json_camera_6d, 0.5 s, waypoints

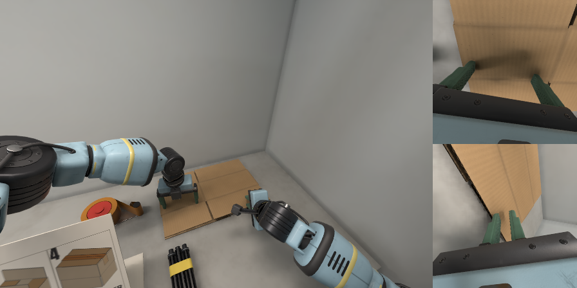R 120 210 611, -15 11 98, -12 -99 9, 18. L -136 223 635, 3 82 58, 99 -12 12, 110. Base. Head 0 34. Camera 1364, 0 -83 -56
{"right": {"position": [0.120, 0.210, 0.611], "rotation": [-0.982, 0.101, -0.157, -0.116, -0.989, 0.091], "gripper": 0.018}, "left": {"position": [-0.136, 0.223, 0.635], "rotation": [-0.168, -0.565, 0.808, 0.985, -0.124, 0.118], "gripper": 0.110}, "base": [0.000, 0.000, 0.000], "head": [-0.001, 0.599]}

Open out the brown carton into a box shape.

{"right": {"position": [0.121, 0.205, 0.612], "rotation": [-0.973, 0.131, -0.191, -0.157, -0.980, 0.126], "gripper": 0.027}, "left": {"position": [-0.141, 0.223, 0.645], "rotation": [-0.158, -0.599, 0.785, 0.987, -0.116, 0.110], "gripper": 0.110}, "base": [0.000, 0.000, 0.000], "head": [-0.002, 0.600]}
